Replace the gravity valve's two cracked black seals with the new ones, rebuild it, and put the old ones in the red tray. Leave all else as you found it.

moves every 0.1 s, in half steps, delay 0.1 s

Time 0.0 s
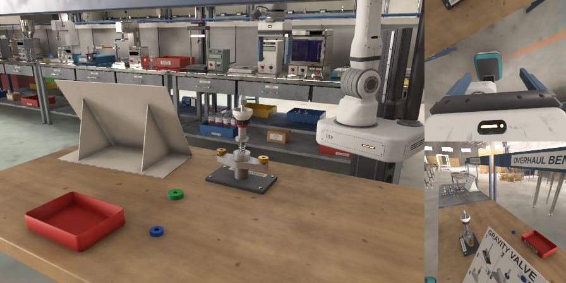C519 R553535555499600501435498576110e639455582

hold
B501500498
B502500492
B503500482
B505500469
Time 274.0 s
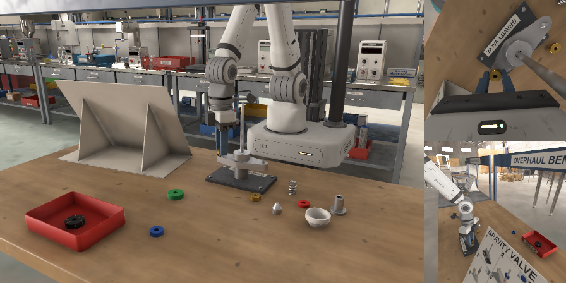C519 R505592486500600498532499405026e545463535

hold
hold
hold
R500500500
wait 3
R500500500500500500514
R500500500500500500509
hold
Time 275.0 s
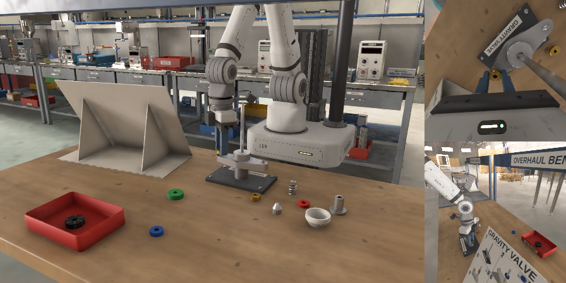C519 R505592486500600498533498406026e545463535

hold
hold
hold
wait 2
R500498500500518500500
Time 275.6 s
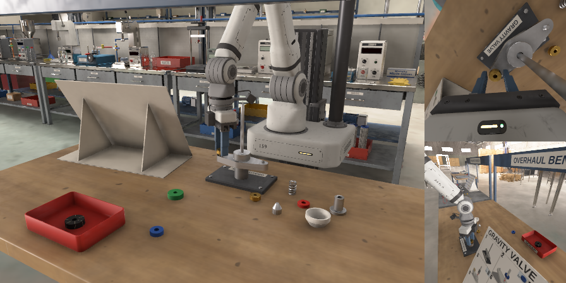C519 R505592486500600498533498406035e545463535

R500496500500542500500
R500498500500568500500
R500500500500586500500
R500500500500594500500
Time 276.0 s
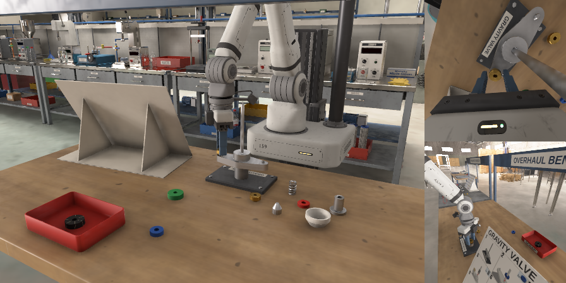C519 R505592486500600498506498400035e545463535

R500500500500596500500
R500500500500596500500
R500500500500596500500
R500500500500596500500
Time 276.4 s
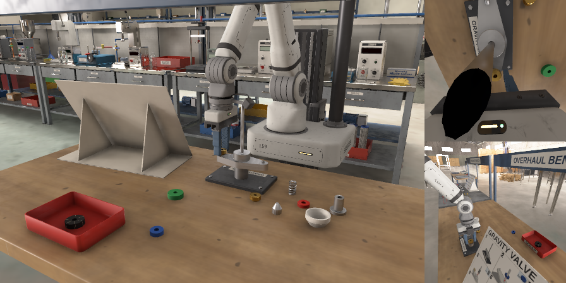C519 R506592487499600499441498419035e545463535

R501500502500592500500
R501500502500576500500
R500500500500556500500
R500500500500530500500
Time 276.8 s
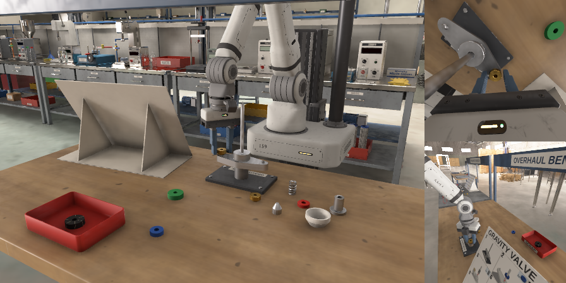C519 R506592487498600500405498470035e545463535

hold
hold
R500500500500500500465
hold
hold
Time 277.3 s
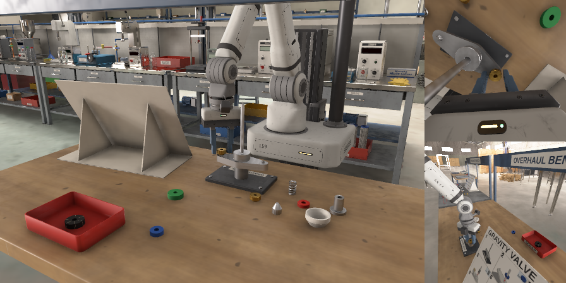C519 R506592487498600500401498483035e545463535

hold
hold
hold
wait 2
R500500500502480499500
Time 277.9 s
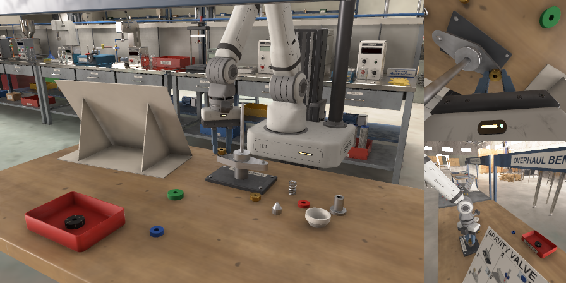C519 R506592487498600500401498483027e545463535

R500498500502458499500
R500498500500434500500
R500498500500416500500
R500498500500406500500
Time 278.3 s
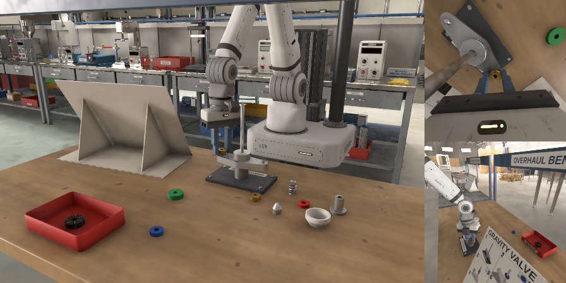C519 R506592487498600500413498450027e545463535

R500498500500404500500
R500498500500404500500
R500498500502404499500
R500496500502404499500
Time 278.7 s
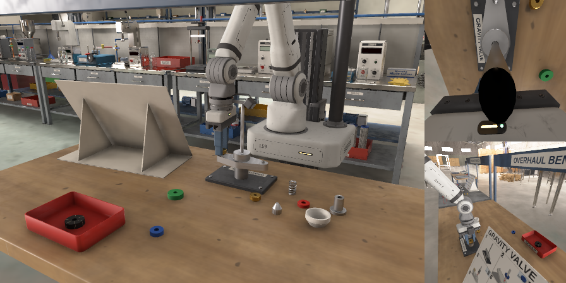C519 R505592487499600499465498406027e545463535

R500496500500406500500
R500496500500422500500
R500496500500444500500
R500496500500470500500
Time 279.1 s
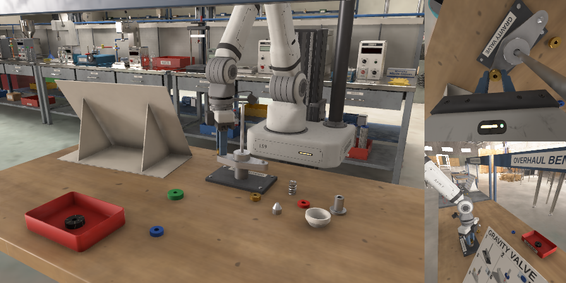C519 R505592486500600498525499403027e545463535

hold
R500496500500498500500
hold
hold
R500496500500500500515
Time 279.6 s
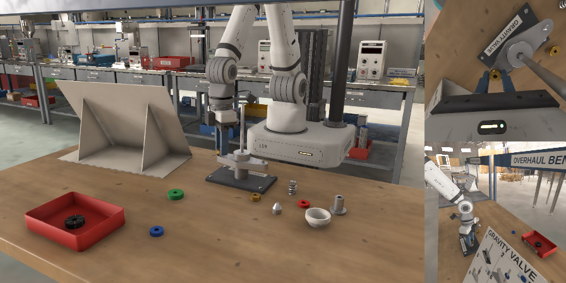C519 R505592486500600498533499406027e545463535

R500496500500500500508
hold
hold
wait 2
R501500502500520500500
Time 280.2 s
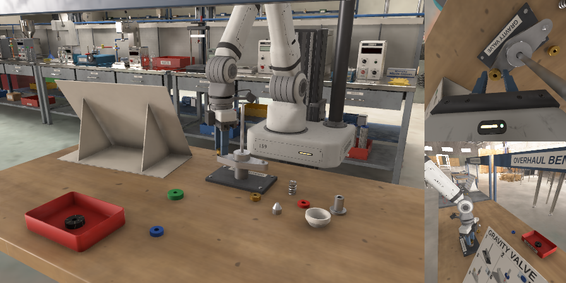C519 R505592486500600498533499406035e545462535

R500500500500542500500
R500500500500566500500
R500500500500584500500
R500500500500594500500
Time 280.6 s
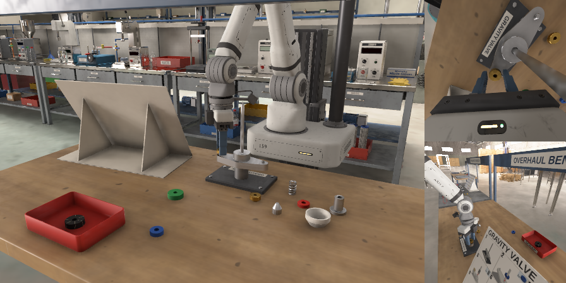C519 R505592486499600498514499401035e545462535

R500500500500596500500
R500502500500596500500
R501502502500596500500
R501500502500596500500
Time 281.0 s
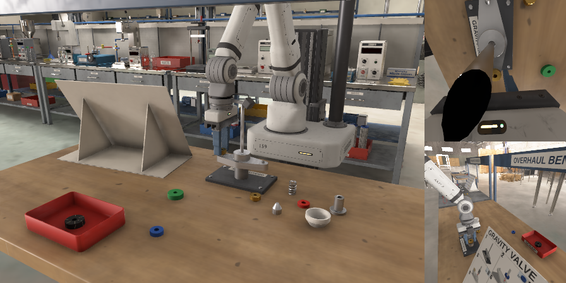C519 R505592487498600499442498419035e545463535

R500500500500594500500
R500500500500578500500
R500500500500556500500
R500500500500530500500
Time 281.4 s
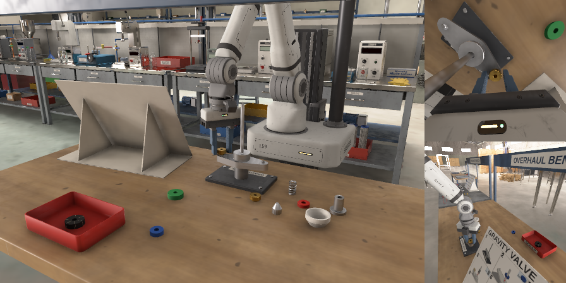C519 R506592487498600500404498470035e545463535

hold
hold
hold
R500500500500500500465
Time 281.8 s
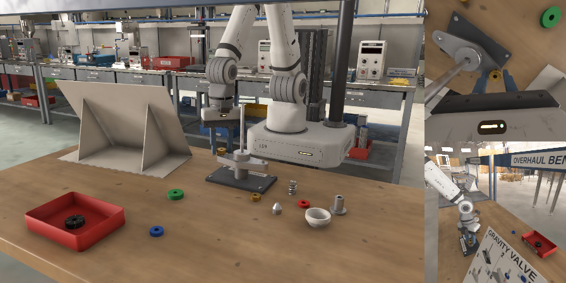C519 R506592487498600501401498483035e545463535

hold
hold
hold
hold
hold
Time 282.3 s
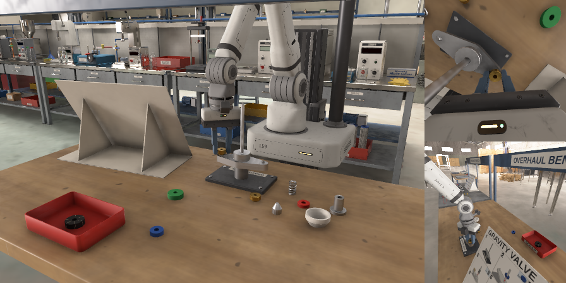C519 R506592487498600501401498484027e545463535

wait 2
R500498500500480500500
R501498502500458500500
R500498500500434500500
R500498500500416500500
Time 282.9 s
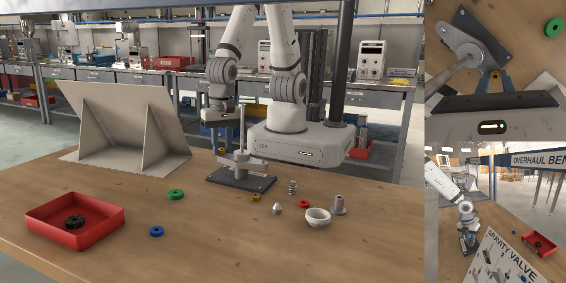C519 R506592487498600500407498464027e545463535

R500498500500406500500
R500496500500404500500
R500496500500404500500
R500496500500404500500
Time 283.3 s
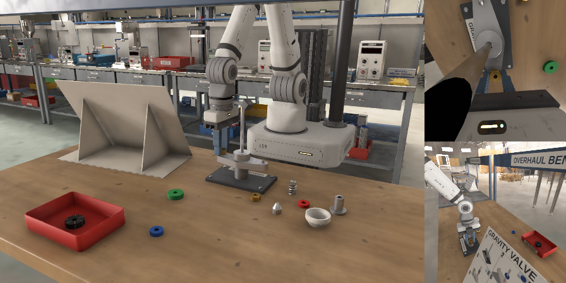C519 R506592487498600499449498414027e545463535

R500496500500402500500
R500496500502406499500
R500496500502424499500
R500496500500444500500
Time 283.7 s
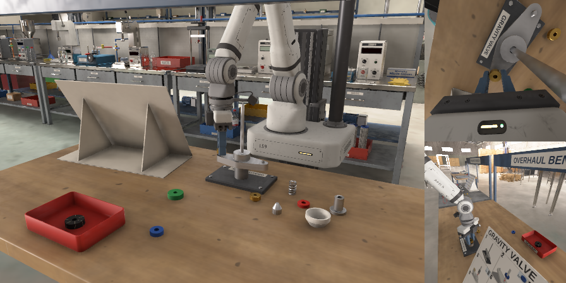C519 R505592486500600499515499401027e545463535

R500496500500468500500
hold
hold
hold
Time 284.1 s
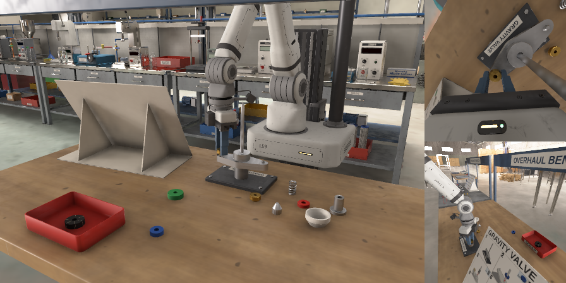C519 R505592486500600499534499406027e545463535

hold
R500500500
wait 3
R500500500500500500514
R500500500500500500508
hold
hold
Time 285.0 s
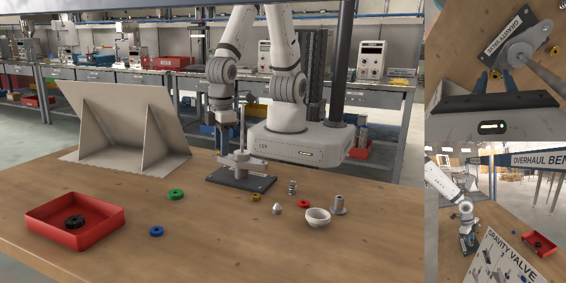C519 R505592486500600499533499406034e544463535

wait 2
R500498500500520500500
R500496500500542500500
R500496500500566500500
R500498500500584500500
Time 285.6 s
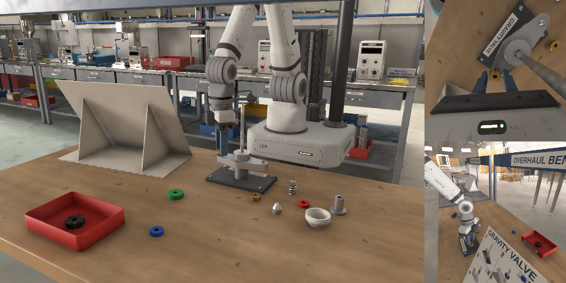C519 R505592486500600499520499402035e545463535

R500500500500594500500
R500500500501596502500
R500500500501598502500
R500500500500596500500
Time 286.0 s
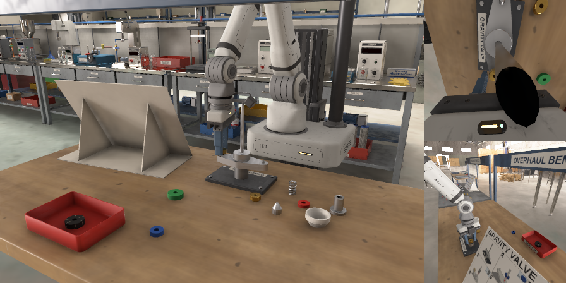C519 R505592487499600499457499410035e545463535

R498502501500596500500
R499502503500594500500
R500500500500578500500
R502498499500556500500
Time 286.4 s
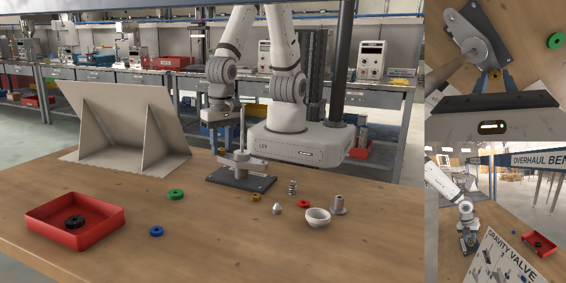C519 R506592487499600500413499451035e544463535

R500500500500530500500
R500500500
hold
hold
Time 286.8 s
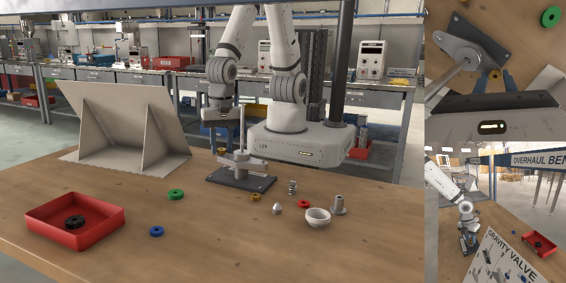C519 R506592487499600501401499484035e545463535

R500500500500500500466
hold
hold
hold
hold
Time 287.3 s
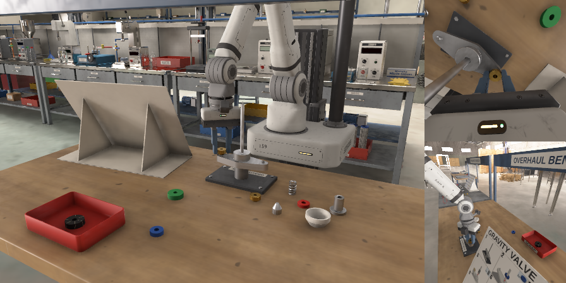C519 R506592487499600501401499484027e545463535

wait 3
R500498500500480500500
R500498500500458500500
R500498500500432500500
R500498500500414500500
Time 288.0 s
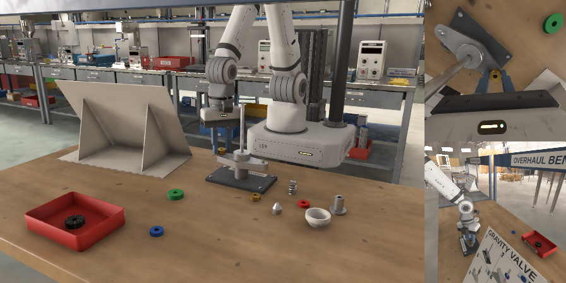C519 R506592487499600500405499470027e545463535

R500498500500406500500
R500498500500404500500
R500498500500404500500
R500496500500404500500
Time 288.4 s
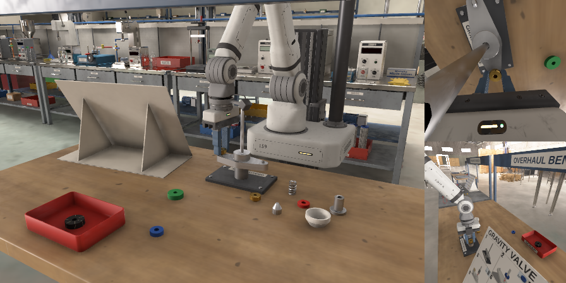C519 R506592487499600500442499418027e545463535

R500496500500404500500
R500496500500406500500
R500496500500422500500
R500496500500444500500
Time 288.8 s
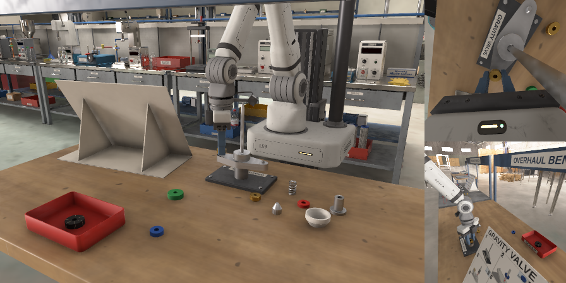C519 R505592487499600499499499400027e545463535

R500496500500470500500
hold
hold
hold
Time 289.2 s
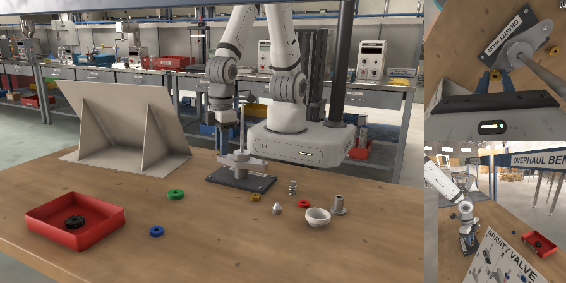C519 R505592486500600499534499406027e545463535

hold
R500496500500500500514
R500496500500500500508
hold
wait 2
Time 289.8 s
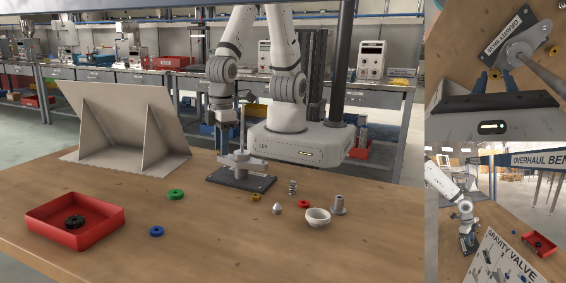C519 R505592486500600499533499406035e545462535

hold
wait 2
R501500502500520500500
R500500500500542500500
R500500500500566500500
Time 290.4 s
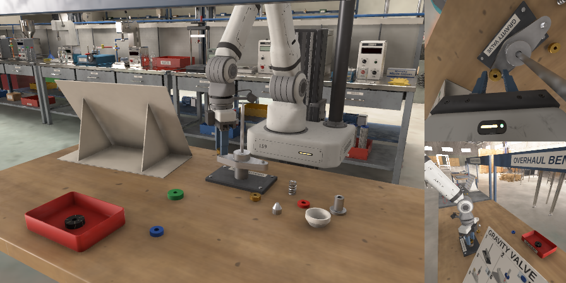C519 R505592486500600499524499403035e545462535

R500500500500584500500
R500500500500594500500
R500500500500596500500
R500500500500596500500
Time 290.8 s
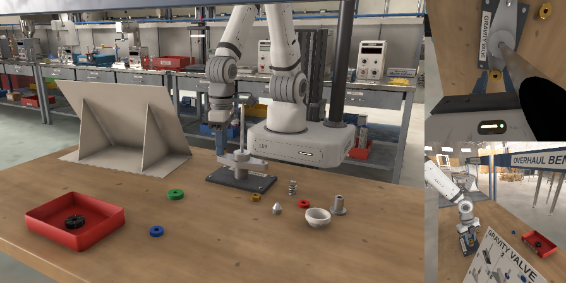C519 R505592487499600499465499406035e545462535

R500500500500596500500
R500500500500598500500
R500502500500594500500
R500502500500576500500
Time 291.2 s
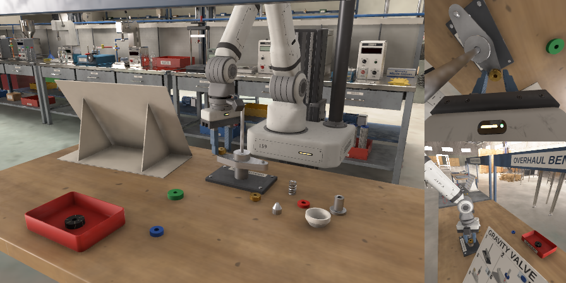C519 R506592487498600500413499451035e545463535

R501500502500556500500
R500500500500530500500
R500500500500510500500
hold
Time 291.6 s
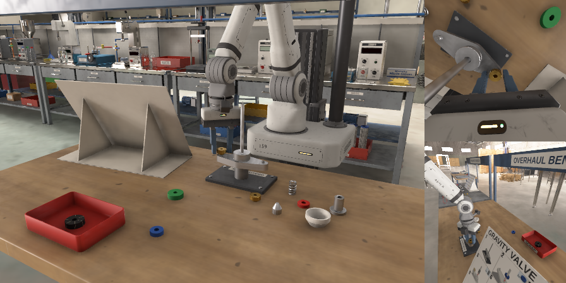C519 R506592487498600500401499483035e545463535

hold
R500498500500500500465
hold
hold
hold
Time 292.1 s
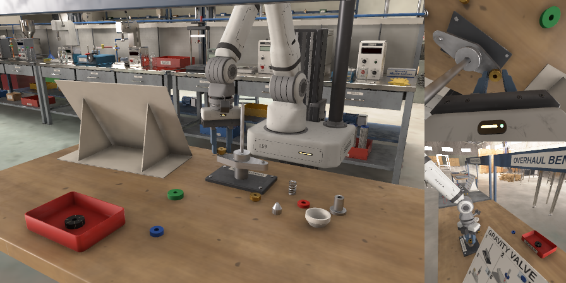C519 R506592487499600501401499484028e545463535

hold
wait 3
R500500500500480500500
R500500500500458500500
R500500500500434500500
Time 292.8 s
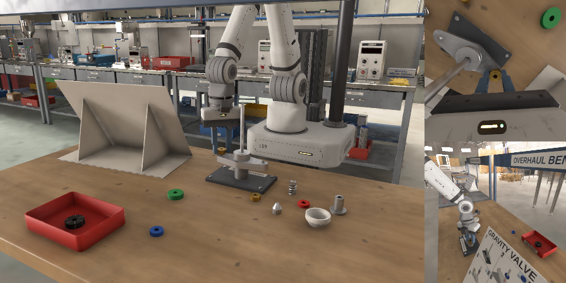C519 R506592487499600500402499479027e545463535

R500498500500416500500
R500498500500406500500
R500498500500404500500
R500498500500402500500
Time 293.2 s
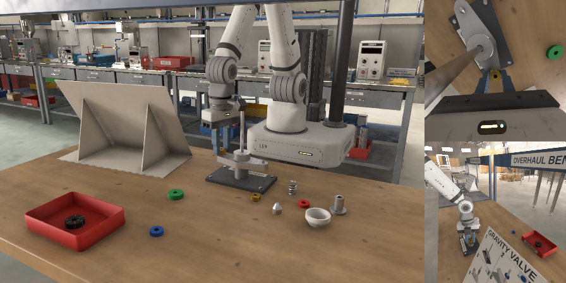C519 R506592487499600500429499430027e545463535

R500498500500402500500
R500498500500404500500
R500498500500408500500
R500498500500424500500
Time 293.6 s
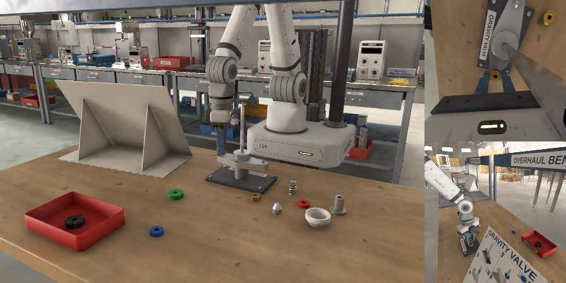C519 R505592487499600499482499402027e545463535

R500496500500444500500
R500496500500468500500
hold
hold
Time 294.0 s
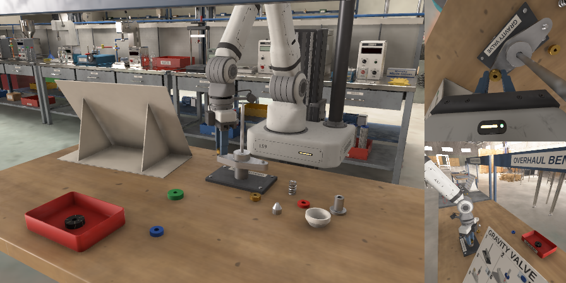C519 R505592486500600499533499406027e545463535

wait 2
R500498500500500500514
R500498500500500500508
hold
R500498500
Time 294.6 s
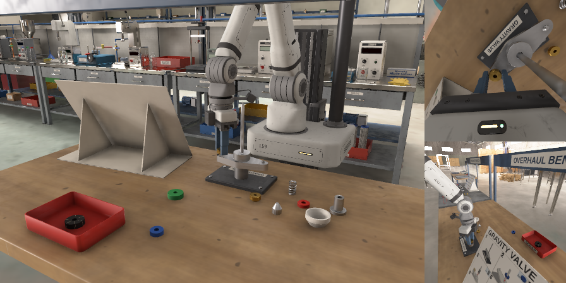C519 R505592486500600498534499406034e545462535

hold
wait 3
R500500500500520500500
R500500500500542500500
R500500500500568500500
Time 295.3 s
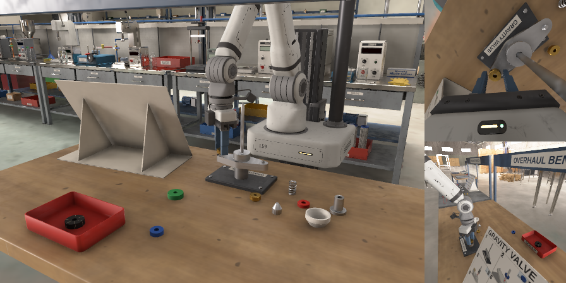C519 R505592486500600499529499404035e545462535

R501500502500586500500
R501500502500594500500
R500500500500596500500
R500500500500596500500
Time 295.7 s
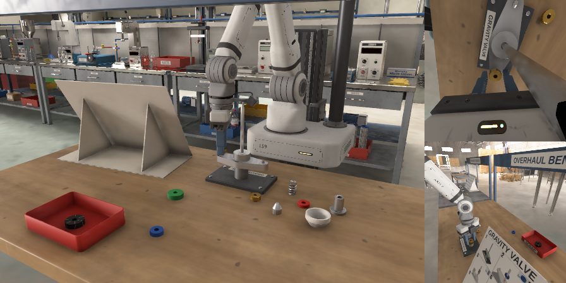C519 R505592487499600499473499404035e545462535

R500502500500596500500
R500502500500596500500
R500500500500592500500
R500500500500576500500
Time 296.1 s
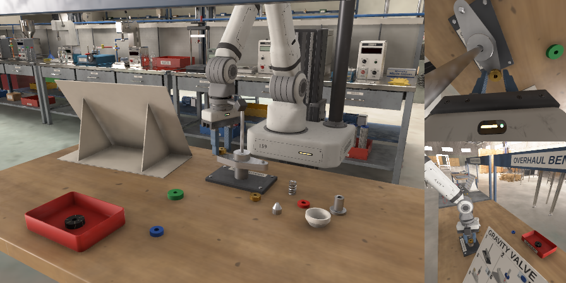C519 R506592487498600500417499444035e545463535

R500500500500556500500
R500500500500532500500
hold
hold
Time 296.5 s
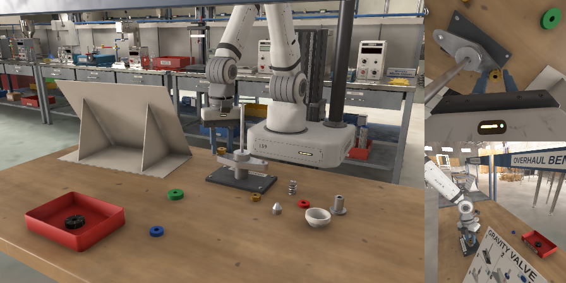C519 R506592487498600500401498483035e545463535

hold
R500500500500500500465
hold
hold
hold
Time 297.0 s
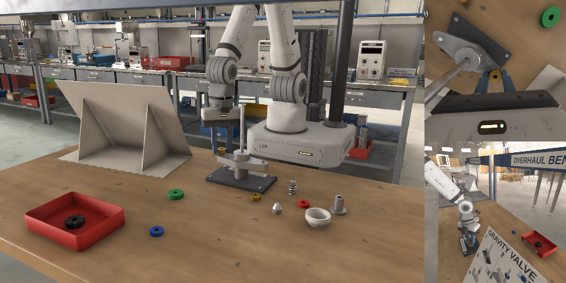C519 R506592487498600500401498484027e545463535

hold
hold
R500500500500480500500
R500498500500458500500
R500498500500432500500
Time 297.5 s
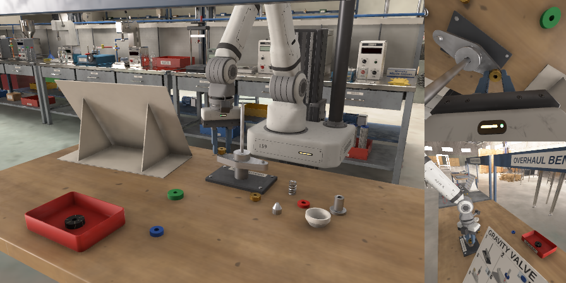C519 R506592487498600500402498479026e545463535

R500498500500414500500
R498498501500406500500
R498498501500404500500
R498498501500404500500
